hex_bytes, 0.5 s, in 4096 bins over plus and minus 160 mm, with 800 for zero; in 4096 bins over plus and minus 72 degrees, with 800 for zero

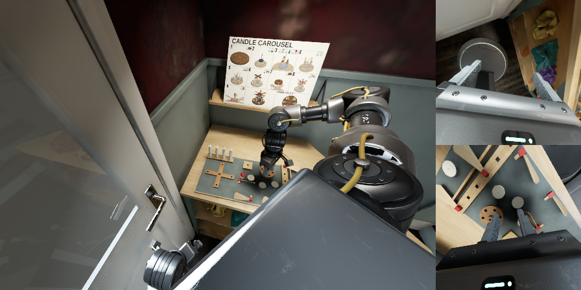R 244 630 422, 9 99 -9, -70 0 -71, 38. L -111 689 91, 9 97 24, 72 -23 66, 110. Base. Head -38 47. Camera 748, 0 73 69, 100 0 0

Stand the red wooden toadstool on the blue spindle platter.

3A1A9C81C7DA810935A70800800800800800800000800800800800800
